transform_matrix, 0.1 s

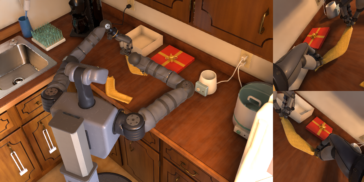R 558 -91 116, 8 10 -99, 96 -26 5, 0, tips 15 39 125, 20 51 126, 4 49 125, -13 47 122, -27 49 109. L 682 76 115, -8 -10 -99, -48 87 -5, 0, tips 16 -38 125, 22 -51 126, 4 -49 125, -12 -47 122, -28 -49 109. Camera -739 -687 1381, 63 32 -71, 40 -91 -5
right matrix: 0.255 0.963 0.083 0.558 0.960 -0.263 0.099 -0.091 0.118 0.054 -0.992 0.116; gripper: 0.000; thumb: 0.015 0.039 0.125; index: 0.020 0.051 0.126; middle: 0.004 0.049 0.125; ring: -0.013 0.047 0.122; little: -0.027 0.049 0.109
left matrix: -0.872 -0.483 -0.084 0.682 -0.475 0.875 -0.098 0.076 0.121 -0.046 -0.992 0.115; gripper: 0.000; thumb: 0.016 -0.038 0.125; index: 0.022 -0.051 0.126; middle: 0.004 -0.049 0.125; ring: -0.012 -0.047 0.122; little: -0.028 -0.049 0.109

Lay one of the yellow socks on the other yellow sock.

right matrix: 0.254 0.964 0.083 0.558 0.960 -0.262 0.099 -0.090 0.117 0.054 -0.992 0.116; thumb: 0.017 0.056 0.119; index: 0.020 0.040 0.122; middle: 0.004 0.045 0.123
left matrix: -0.873 -0.481 -0.085 0.681 -0.473 0.875 -0.098 0.077 0.122 -0.046 -0.992 0.116; thumb: 0.016 -0.056 0.118; index: 0.020 -0.041 0.122; middle: 0.004 -0.045 0.123; little: -0.028 -0.050 0.109
